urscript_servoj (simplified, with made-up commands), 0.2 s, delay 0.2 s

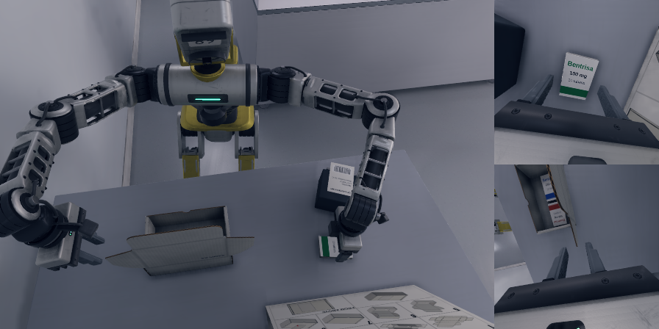R joints 113 24 -98 42 -63 104 -75, 566 -207 254, -5 24 -97, 99 14 -1, 34. L joints 107 61 -115 88 98 -81 -69, 473 376 47, 0 1 -100, 100 -5 0, 85. Torso joints 288. Base. Camera 787 101 887, -57 2 -82, 1 100 1
right: servoj([1.9737, 0.4198, -1.7066, 0.7334, -1.0937, 1.8229, -1.3165])
right: rq_move(177)
left: servoj([1.8645, 1.0628, -2.0029, 1.5308, 1.7158, -1.4092, -1.1960])
left: rq_move(58)
set_torso([0.288])
set_base([0.000, 0.000, 0.0000])

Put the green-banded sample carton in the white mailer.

left: servoj([1.7969, 1.0582, -2.0083, 1.5234, 1.6906, -1.3394, -1.1962])
left: rq_move(65)
